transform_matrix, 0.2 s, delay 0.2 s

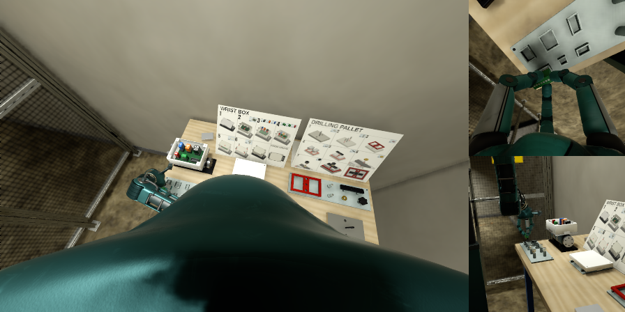R 302 359 76, 0 0 -100, -96 -29 0, 14, tips 0 -15 152, 12 7 151, -14 8 152. Base. Camera 93 2 853, 45 1 -89, 1 -100 0
matrix: 0.288 -0.958 0.003 0.302 -0.958 -0.288 0.000 0.359 0.001 -0.003 -1.000 0.076; gripper: 0.014; thumb: 0.000 -0.015 0.152; index: 0.012 0.007 0.151; middle: -0.014 0.008 0.152
base: 0.000 0.000 0.000

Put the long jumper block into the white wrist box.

matrix: 0.289 -0.957 0.001 0.352 -0.957 -0.289 -0.002 0.305 0.003 0.000 -1.000 0.139; gripper: 0.000; thumb: 0.000 0.000 0.143; index: -0.005 -0.003 0.141; middle: 0.005 -0.003 0.140
